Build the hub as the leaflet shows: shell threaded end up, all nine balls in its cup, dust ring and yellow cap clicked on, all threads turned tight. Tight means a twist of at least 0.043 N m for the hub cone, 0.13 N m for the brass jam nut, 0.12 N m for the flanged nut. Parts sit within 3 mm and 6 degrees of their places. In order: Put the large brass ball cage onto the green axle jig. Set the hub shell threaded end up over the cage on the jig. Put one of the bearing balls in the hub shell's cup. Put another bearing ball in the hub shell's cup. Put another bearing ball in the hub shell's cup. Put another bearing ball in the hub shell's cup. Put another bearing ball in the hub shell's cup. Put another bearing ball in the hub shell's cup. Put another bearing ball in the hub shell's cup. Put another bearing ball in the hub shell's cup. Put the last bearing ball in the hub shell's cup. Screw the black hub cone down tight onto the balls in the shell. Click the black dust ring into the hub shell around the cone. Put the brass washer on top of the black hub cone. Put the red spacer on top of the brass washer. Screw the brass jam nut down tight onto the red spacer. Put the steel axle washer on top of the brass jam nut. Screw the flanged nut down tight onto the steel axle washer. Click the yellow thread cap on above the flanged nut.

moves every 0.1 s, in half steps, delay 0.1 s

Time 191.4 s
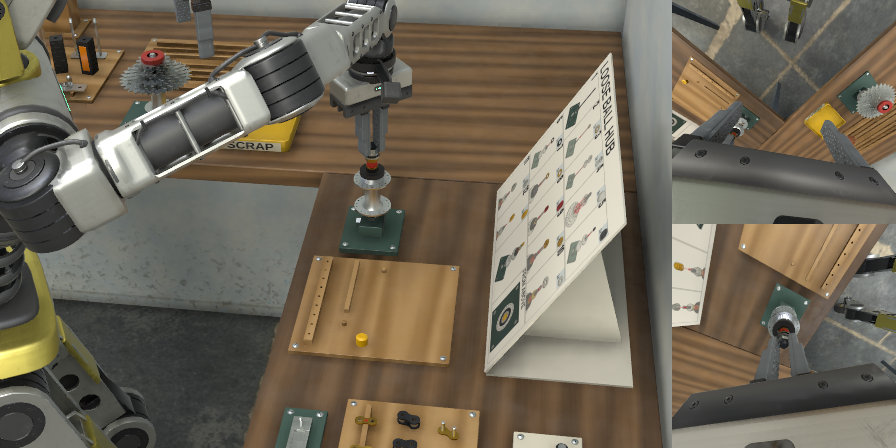C536 R503724602500600500406500467014e475656537 L441682614500600500464500593110e397639670

R500502500499550502500
hold
R500502500500502500500
hold
hold
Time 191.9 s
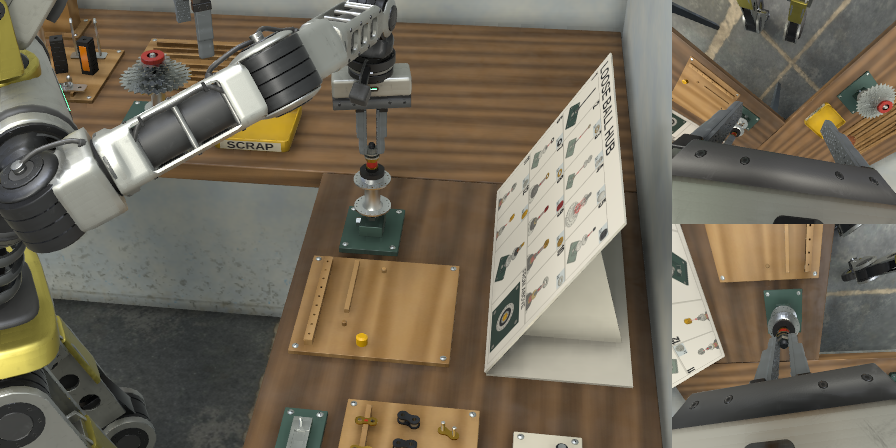C536 R503724602500600500400500497014e475655537 L441682614500600500464500593110e397639670

R500502500500464500510
R500502500500426500500
R500502500500404500500
R503498499500394500500e503506499
R501498498500390500500
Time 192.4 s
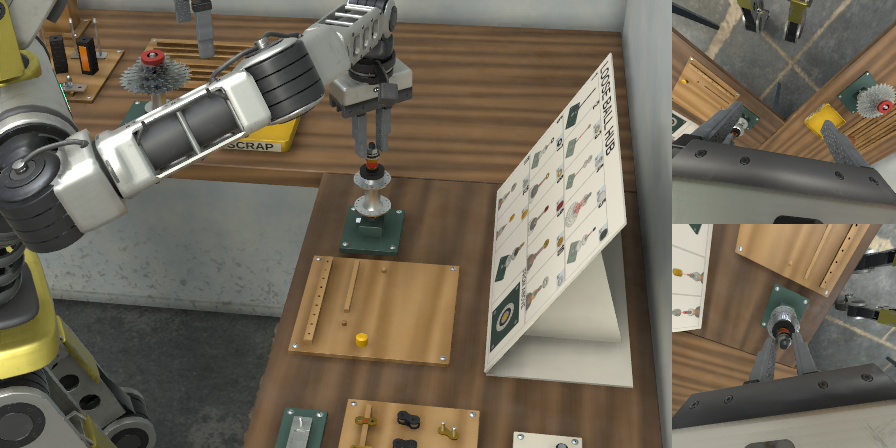C536 R503725602500600500417500445024e475657536 L441682614500600500464500593110e397639670

R500498500500388500500
R500500500500388500500
R500500500500390500500
R500500500500390500500
R500500500500388500500
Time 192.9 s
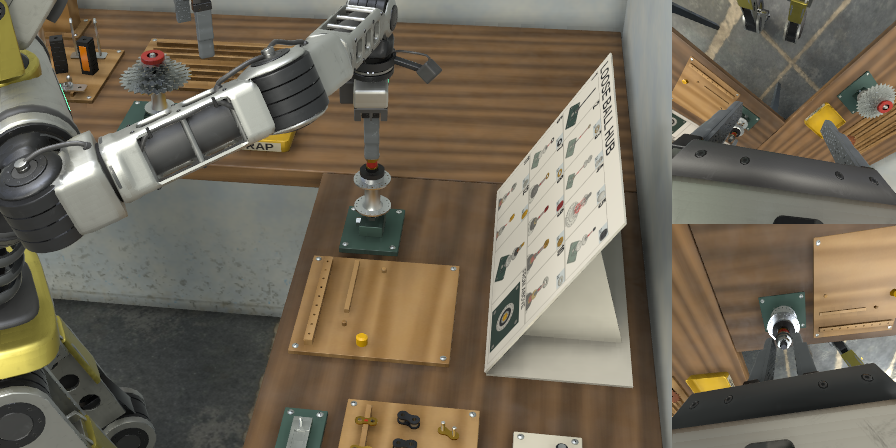C536 R503725602500600500516500401024e477661535 L441682614500600500464500593110e397639670

R500500500502388501500
R500502500500390500500
R500500500500390500500
R499500502500388500500
R500500500500388500500
